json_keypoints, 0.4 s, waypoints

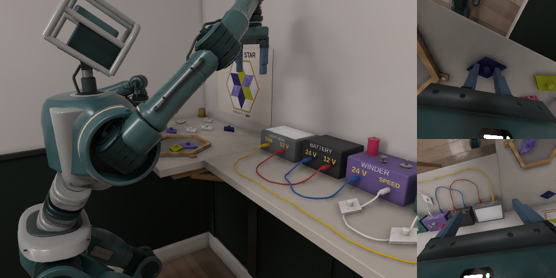R 488 -110 298, 0 0 -100, 0 100 0, 110. L 277 375 25, 0 0 -100, -16 99 0, 32. Base. Camera -94 -894 373, 46 84 -29, 87 -49 -3
{"right": {"points": [488.2, -109.9, 418.2, 488.2, -174.8, 298.1, 488.3, -44.8, 298.2]}, "left": {"points": [276.4, 375.4, 144.7, 272.4, 400.9, 24.6, 280.7, 349.2, 24.7]}, "base": [0.0, 0.0, 0.000]}

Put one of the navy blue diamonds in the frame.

{"left": {"points": [277.2, 375.8, 142.7, 273.5, 401.6, 22.7, 281.8, 349.9, 22.7]}, "base": [-0.2, -0.1, 0.000]}
